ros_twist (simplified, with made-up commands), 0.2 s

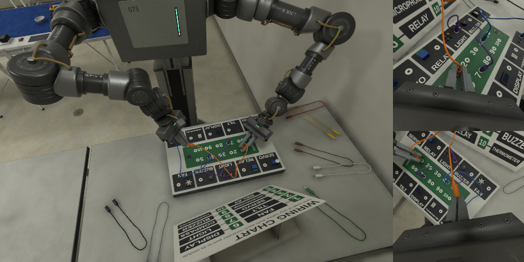R 458 63 180, 20 37 -91, 88 -48 0, 2. L 432 304 69, 45 -61 -65, -80 -60 0, 11. Base. Camera 862 130 831, -57 -2 -82, 5 100 -6

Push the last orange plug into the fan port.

right_twist: {linear: {x: 0.000, y: 0.000, z: 0.000}, angular: {x: 0.00, y: 0.00, z: 0.00}}
right_gripper: {position: 0.000}
left_twist: {linear: {x: 0.000, y: 0.002, z: -0.009}, angular: {x: 0.00, y: 0.00, z: 0.00}}
left_gripper: {position: 0.000}
cmd_vel: {linear: {x: 0.000, y: 0.000}, angular: {z: 0.00}}
